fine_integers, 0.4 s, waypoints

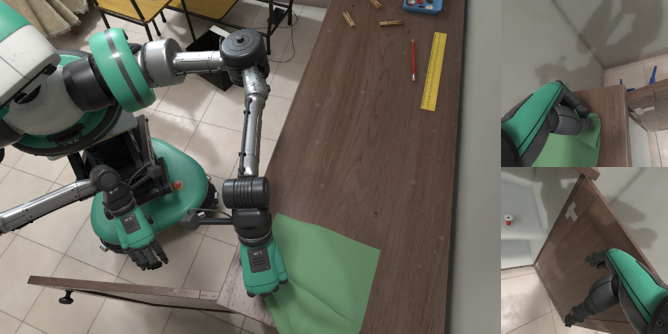R 464 91 701, 0 0 -100, 100 0 0, 96, tips 15 -12 123, 21 106 124, 4 106 125, -13 107 122, -28 104 102. L 684 286 819, 1 0 -100, -97 26 -1, 0, tips 14 -38 126, 16 -52 126, 7 -44 66, -10 -42 59, -21 -41 54. Camera 780 285 1454, -46 14 -88, 42 90 -8
46359,9123,70120,-22220,-22205,15,9600,1492,-1201,12307,2112,10564,12425,394,10632,12533,-1256,10667,12163,-2816,10435,10223,68386,28624,81857,-19070,24885,-44,0,1439,-3758,12569,1650,-5189,12575,664,-4358,6627,-976,-4161,5929,-2127,-4075,5387

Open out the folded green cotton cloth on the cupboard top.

46350,9145,70123,-22222,-22208,9,9600,1492,-1200,12307,2112,10562,12425,393,10631,12533,-1256,10666,12164,-2816,10434,10224,69496,27299,82255,-19089,24911,-97,0,1586,-4956,12207,1804,-4206,12242,662,-4359,6616,-992,-4102,5949,-2043,-3997,5447
